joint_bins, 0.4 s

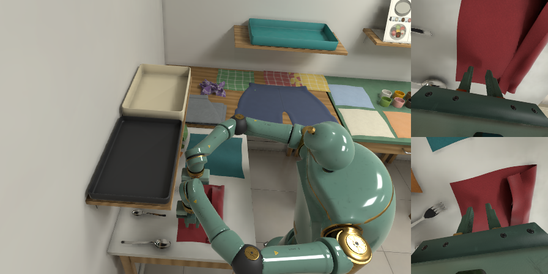R joints 107 19 -86 78 -129 116 111, 603 -83 39, -2 0 -100, -100 0 2, 28. L joints 115 17 -97 77 132 -106 3, 604 75 39, -3 0 -100, -100 0 3, 28. Torso joints 155. Base. Camera 578 648 1028, 0 -74 -68, -100 -5 5

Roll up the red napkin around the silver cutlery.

124 115 125 94 127 117 113 65 117 115 132 94 117 130 106 65 128 128 128 128
